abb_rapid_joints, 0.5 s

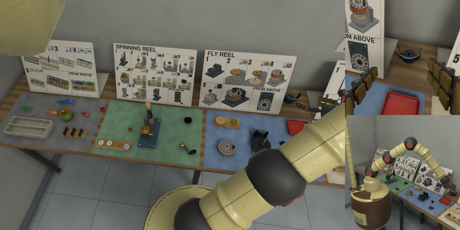R joints 72 50 -5 95 73 48 53, 442 -640 148, 76 -4 -65, -4 -100 1, 96. Torso joints 157. Base. Camera -11 55 932, 54 -7 -84, -17 -99 -2
MoveAbsJ [72.3,49.7,-4.7,94.8,73.4,48.3,53.0], vmax, fine, tool0;
g_MoveTo 96.4;
Set_torso [157.3];
Set_base [0.0,0.0,0.0];

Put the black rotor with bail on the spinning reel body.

MoveAbsJ [69.7,53.6,-4.1,90.8,78.0,44.8,54.5], vmax, fine, tool0;
